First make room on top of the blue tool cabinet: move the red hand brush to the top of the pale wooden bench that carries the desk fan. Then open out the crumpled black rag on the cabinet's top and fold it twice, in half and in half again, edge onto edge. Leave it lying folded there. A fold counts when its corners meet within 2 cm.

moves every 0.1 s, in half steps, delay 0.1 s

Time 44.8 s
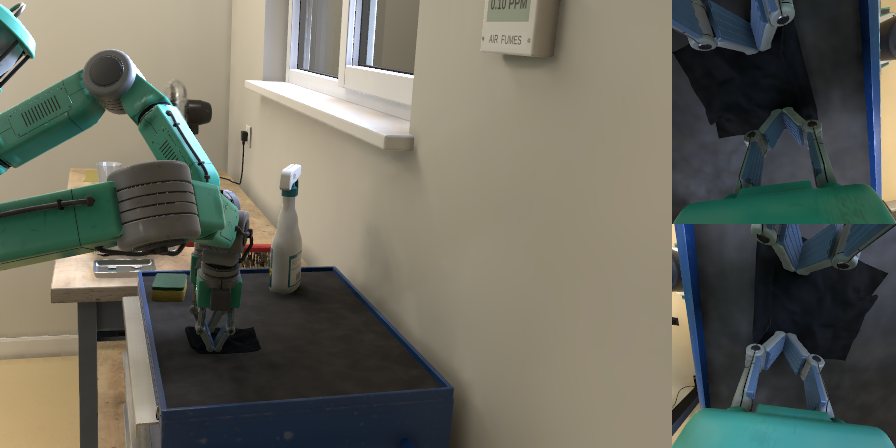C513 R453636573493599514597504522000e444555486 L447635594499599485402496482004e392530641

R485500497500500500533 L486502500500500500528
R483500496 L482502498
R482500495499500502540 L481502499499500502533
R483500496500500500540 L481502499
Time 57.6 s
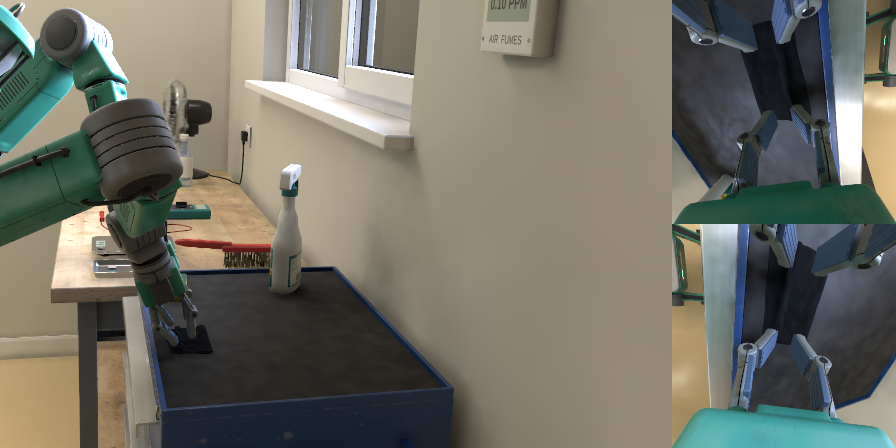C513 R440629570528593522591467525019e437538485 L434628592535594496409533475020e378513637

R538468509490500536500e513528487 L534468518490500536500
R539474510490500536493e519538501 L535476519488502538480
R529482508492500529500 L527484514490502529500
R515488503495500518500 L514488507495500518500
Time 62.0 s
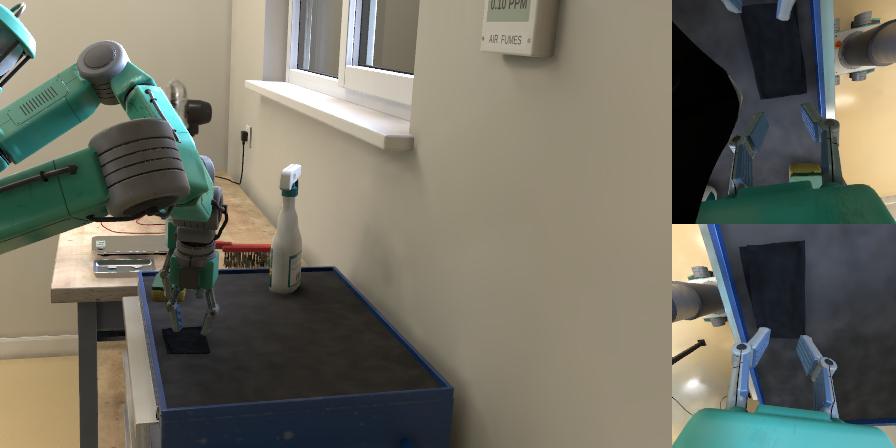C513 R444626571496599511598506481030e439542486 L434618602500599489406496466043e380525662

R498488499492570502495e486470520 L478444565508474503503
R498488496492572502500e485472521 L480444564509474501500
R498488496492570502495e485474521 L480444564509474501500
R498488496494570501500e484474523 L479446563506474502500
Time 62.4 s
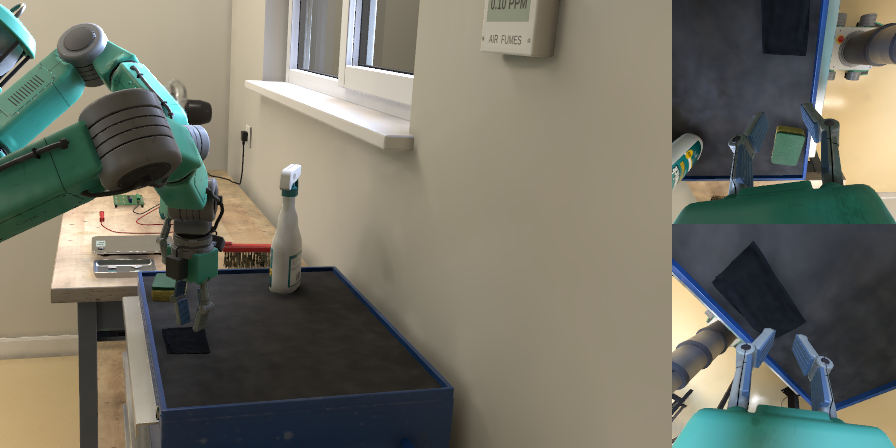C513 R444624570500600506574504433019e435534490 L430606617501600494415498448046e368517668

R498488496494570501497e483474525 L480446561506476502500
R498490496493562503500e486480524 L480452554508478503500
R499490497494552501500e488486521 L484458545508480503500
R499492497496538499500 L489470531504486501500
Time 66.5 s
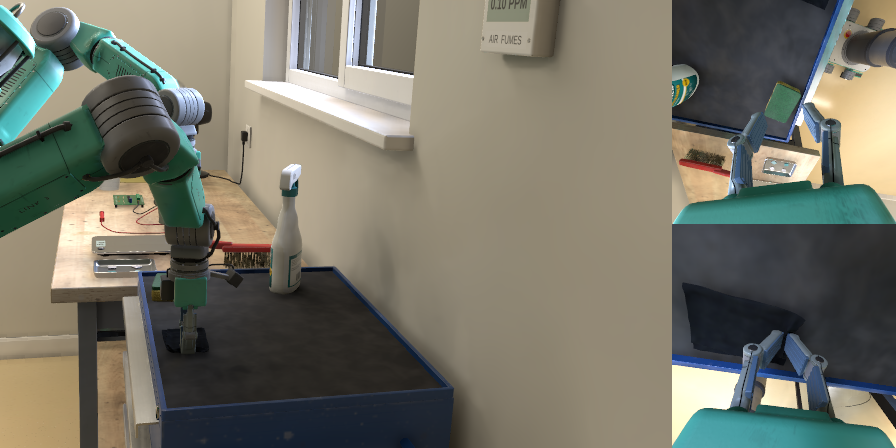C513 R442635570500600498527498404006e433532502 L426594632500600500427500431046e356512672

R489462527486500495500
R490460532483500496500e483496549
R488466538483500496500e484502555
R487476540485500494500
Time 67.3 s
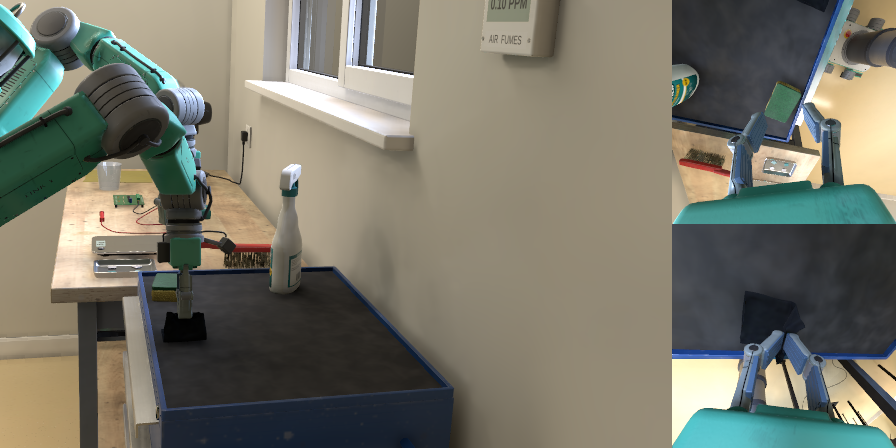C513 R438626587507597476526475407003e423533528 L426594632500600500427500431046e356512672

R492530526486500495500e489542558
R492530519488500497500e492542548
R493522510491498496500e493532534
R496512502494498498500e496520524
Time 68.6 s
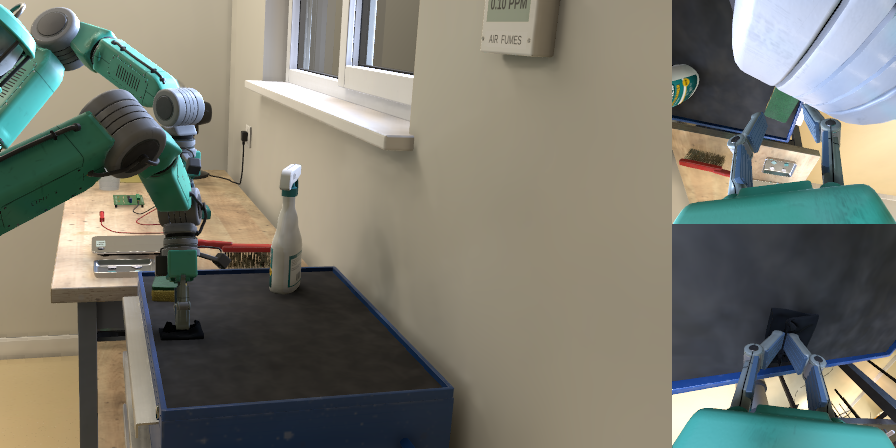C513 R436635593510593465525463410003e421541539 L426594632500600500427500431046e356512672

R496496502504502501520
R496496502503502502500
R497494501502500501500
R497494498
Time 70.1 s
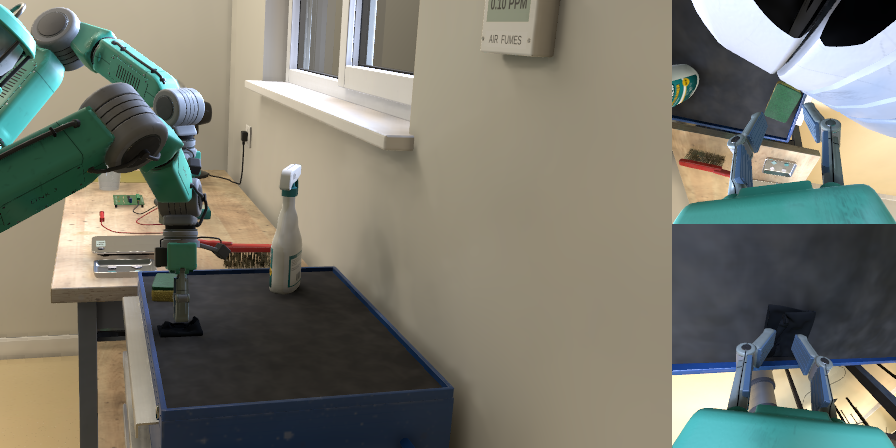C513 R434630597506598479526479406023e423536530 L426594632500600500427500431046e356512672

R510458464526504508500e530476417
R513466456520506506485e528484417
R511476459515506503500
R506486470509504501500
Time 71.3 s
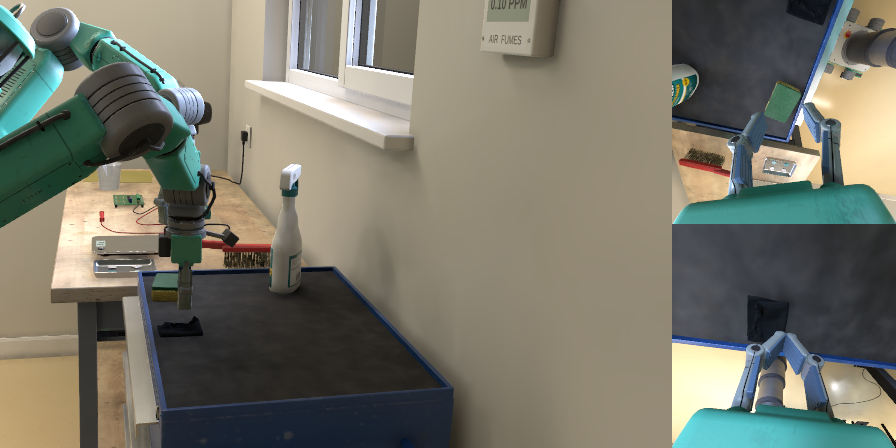C513 R438624588499600501522501402000e429532512 L426594632500600500427500431046e356512672

R505544511504500501500e519536515
R503544509504500501500
R502532504504500501500
R500520500
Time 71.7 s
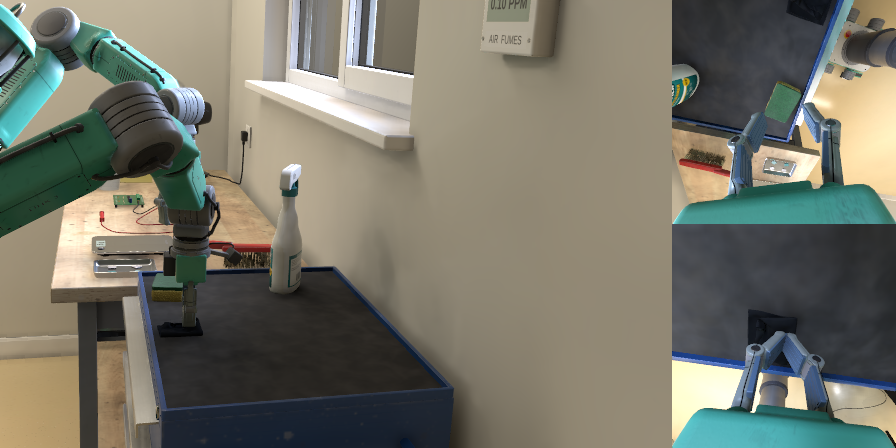C513 R440634591498600504522504403000e432538515 L426594632500600500427500431046e356512672

R497510498
R497504501500500500510
R496504502
R497502505500500500522
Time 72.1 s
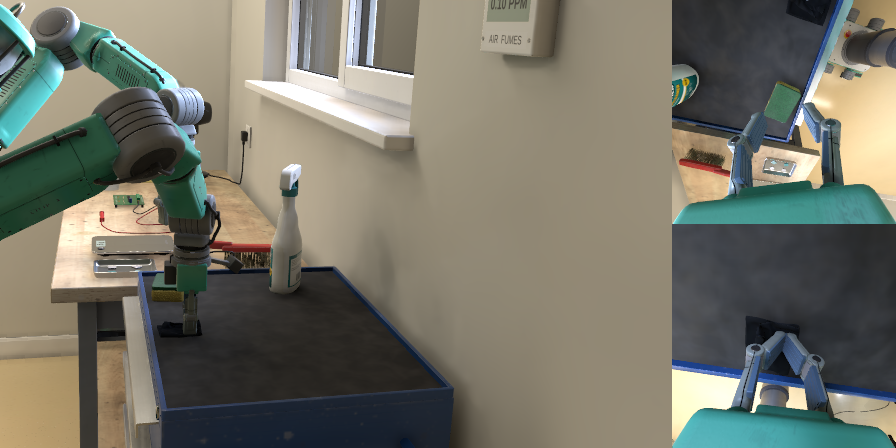C513 R440636591499600504522505403000e432538516 L426594632500600500427500431046e356512672

R494502508
R495502511500500500533
R496504509
R496504509500500500508
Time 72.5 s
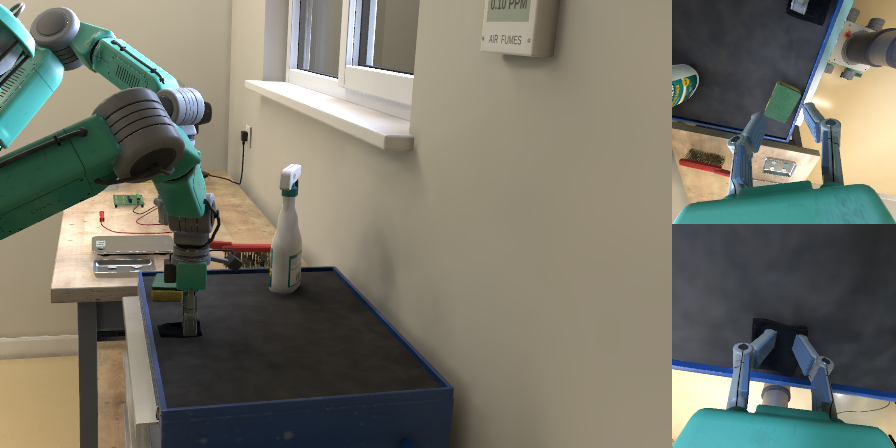C513 R439636594499600504522504403031e432539518 L426594632500600500427500431046e356512672

R494502508
R495502507500500500503
R497500505
R496500502
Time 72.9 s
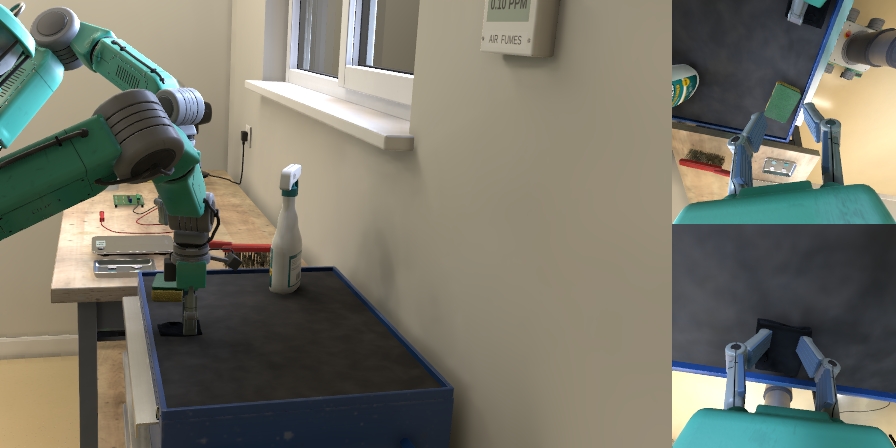C513 R439636596499600504522504403041e431539520 L426594632500600500427500431046e356512672

R497500501
hold
hold
hold
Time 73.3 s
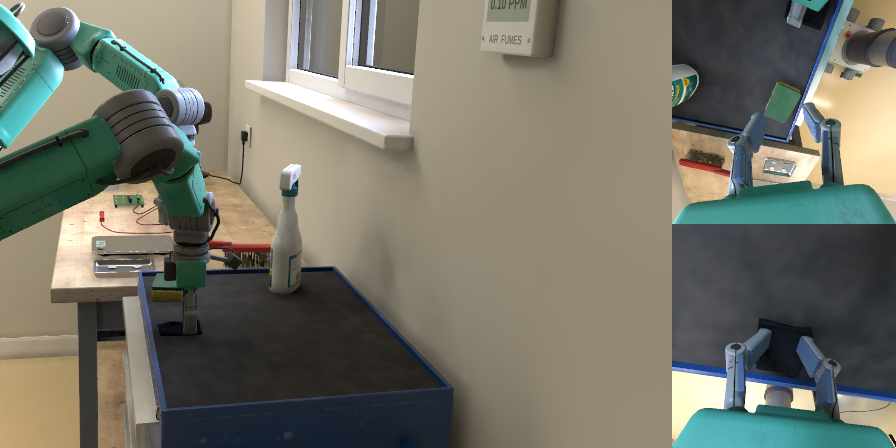C513 R439636596499600504522504403042e431539520 L426594632500600500427500431046e356512672

R497490498
R498476496500500500503
R500458490e501488481
R499442480500500500516e500480471
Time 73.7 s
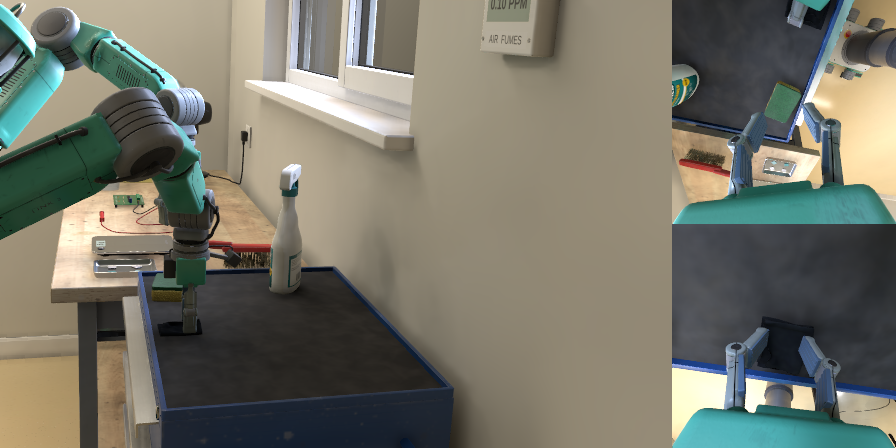C513 R438633596499600504522504403046e431537518 L426594632500600500427500431046e356512672

R497432466e495468461
R497424454498500499524e491460453
R498420443496500499500e488460446
R498420438496500499513e487462440
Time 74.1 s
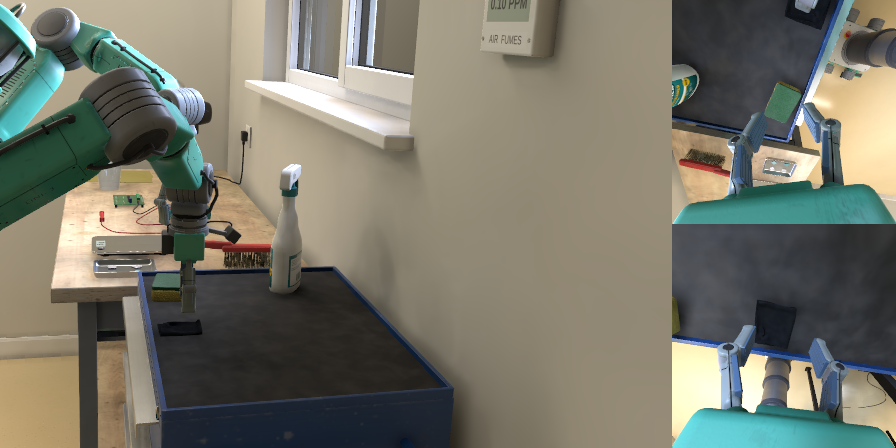C513 R438618588499600503522503403078e428528507 L426594632500600500427500431046e356512672

R498428443
R497440452497500501504
R498458464
R500472478497500501500
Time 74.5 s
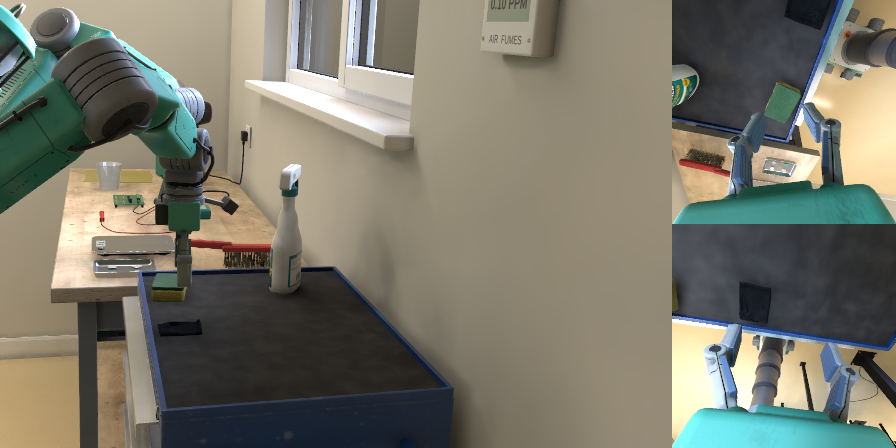C513 R438603577500600502522502402092e425521496 L426594632500600500427500431046e356512672

R500486490
hold
hold
R497498498
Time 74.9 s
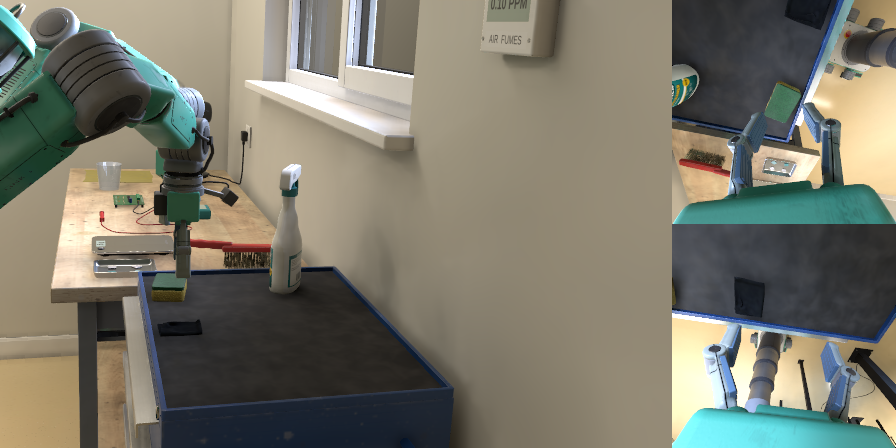C513 R438601576499600501522501402092e424520495 L426594632500600500427500431046e356512672

hold
hold
hold
hold
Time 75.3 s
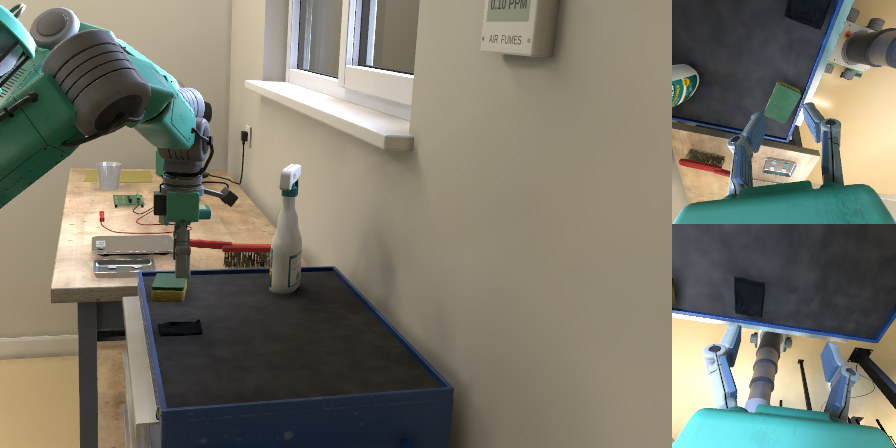C513 R438601576499600500522501402092e424520495 L426594632500600500427500431046e356512672

hold
hold
hold
hold
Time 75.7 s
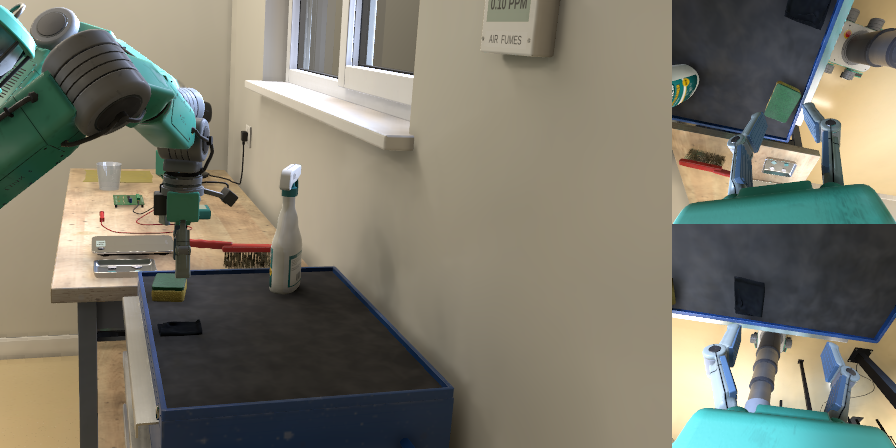C513 R438601576499600500522501402092e424520495 L426594632500600500427500431046e356512672

done
